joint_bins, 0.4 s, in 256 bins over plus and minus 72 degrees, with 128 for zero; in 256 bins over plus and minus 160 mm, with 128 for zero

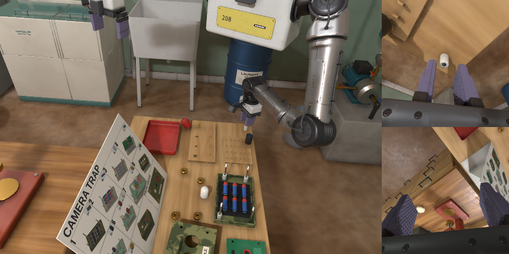R joints 68 59 -48 124 94 -115 62, 409 -300 472, 0 0 -100, 0 100 0, 94. L joints 32 19 -125 125 15 -92 -89, 35 62 52, 0 0 -100, -56 -83 0, 28. Torso joints 506. Base. Camera 1013 372 803, -67 -40 -63, -55 84 4

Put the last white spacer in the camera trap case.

128 128 128 128 128 128 128 255 127 128 127 122 127 133 127 77 128 128 128 128
